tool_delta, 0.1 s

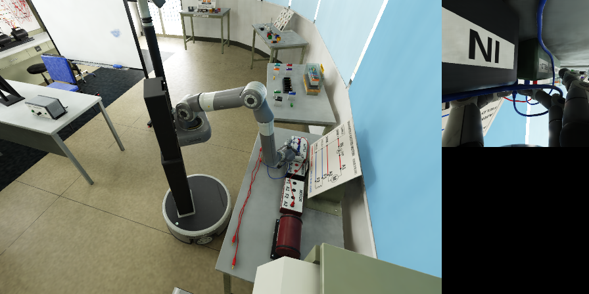R 473 988 946, 79 37 49, -53 0 85, 6, tips 0 -17 157, 30 94 176, 0 12 160, -30 95 176. Base. Camera 1062, -2 70 71, 100 3 0

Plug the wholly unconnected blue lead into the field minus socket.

R510499504500501501494t500513493i500499501m500477485r500499500 B500500500
